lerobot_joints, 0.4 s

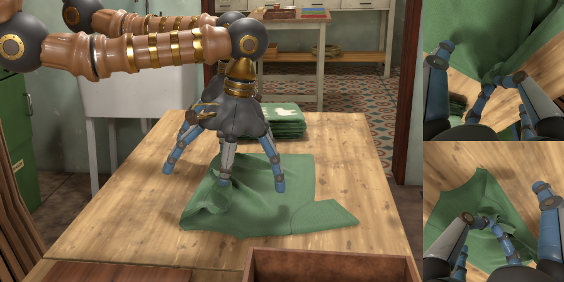R joints 1 12 -5 82 3 -104 -84, 584 -207 63, -17 3 -98, 4 100 2, 0, tips 0 -12 174, 116 0 177, 0 7 171, -116 0 177. L joints -20 14 -1 78 1 -96 101, 584 39 46, -8 1 -100, -19 -98 0, 1, tips 0 12 174, 116 0 177, 0 -8 173, -116 0 177. Torso joints 604. Camera 611 -1205 500, -5 94 -34, 100 4 -3
{"right_j1.pos": 1.4, "right_j2.pos": 12.2, "right_j3.pos": -5.0, "right_j4.pos": 82.4, "right_j5.pos": 3.5, "right_j6.pos": -104.1, "right_j7.pos": -83.7, "right_grip.pos": 0, "right_thumb_x.pos": 0.0, "right_thumb_y.pos": -11.6, "right_thumb_z.pos": 173.8, "right_index_x.pos": 115.6, "right_index_y.pos": -0.3, "right_index_z.pos": 176.7, "right_middle_x.pos": -0.2, "right_middle_y.pos": 7.0, "right_middle_z.pos": 171.5, "right_ring_x.pos": -115.7, "right_ring_y.pos": 0.0, "right_ring_z.pos": 176.9, "left_j1.pos": -20.4, "left_j2.pos": 14.0, "left_j3.pos": -1.4, "left_j4.pos": 77.9, "left_j5.pos": 1.3, "left_j6.pos": -96.4, "left_j7.pos": 100.9, "left_grip.pos": 0, "left_thumb_x.pos": 0.0, "left_thumb_y.pos": 12.4, "left_thumb_z.pos": 174.4, "left_index_x.pos": 115.6, "left_index_y.pos": 0.0, "left_index_z.pos": 177.1, "left_middle_x.pos": -0.3, "left_middle_y.pos": -7.9, "left_middle_z.pos": 172.7, "left_ring_x.pos": -115.5, "left_ring_y.pos": -0.1, "left_ring_z.pos": 176.9, "t1.pos": 603.8}

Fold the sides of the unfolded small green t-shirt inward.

{"right_j1.pos": 2.1, "right_j2.pos": 14.2, "right_j3.pos": -4.9, "right_j4.pos": 79.5, "right_j5.pos": 4.0, "right_j6.pos": -103.6, "right_j7.pos": -86.5, "right_grip.pos": 0, "right_thumb_x.pos": 0.0, "right_thumb_y.pos": 3.5, "right_thumb_z.pos": 163.7, "right_index_x.pos": 115.2, "right_index_y.pos": -0.3, "right_index_z.pos": 176.9, "right_middle_x.pos": -0.3, "right_middle_y.pos": -13.4, "right_middle_z.pos": 156.6, "right_ring_x.pos": -116.4, "right_ring_y.pos": 0.0, "right_ring_z.pos": 176.1, "left_j1.pos": -20.1, "left_j2.pos": 13.8, "left_j3.pos": -1.3, "left_j4.pos": 78.0, "left_j5.pos": 1.2, "left_j6.pos": -96.3, "left_j7.pos": 100.6, "left_grip.pos": 14, "left_thumb_x.pos": 0.0, "left_thumb_y.pos": 23.0, "left_thumb_z.pos": 178.9, "left_index_x.pos": 143.4, "left_index_y.pos": 0.0, "left_index_z.pos": 159.4, "left_middle_x.pos": -0.3, "left_middle_y.pos": -24.1, "left_middle_z.pos": 178.8, "left_ring_x.pos": -144.2, "left_ring_y.pos": -0.1, "left_ring_z.pos": 159.8, "t1.pos": 603.8}
